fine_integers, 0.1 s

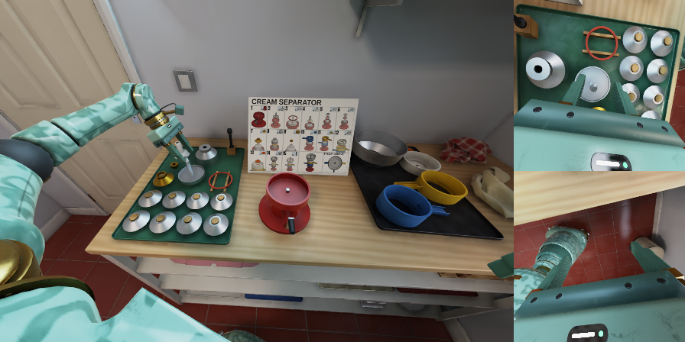R 400 -340 216, 0 0 -100, 37 -93 0, 110. L 499 455 136, 9 -42 -91, -98 -22 1, 50. Base. Head 23 43. Camera 147 32 508, 67 28 -68, 39 -92 0
39966,-34035,21610,30847,5867,-54,11000,49907,45491,13601,22062,-17587,4848,4995,0,0,0,3964,7505

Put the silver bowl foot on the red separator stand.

39963,-34024,21606,30850,5867,-59,11000,50405,45901,11351,22472,-17278,4957,4995,9,19,-5,3958,7504
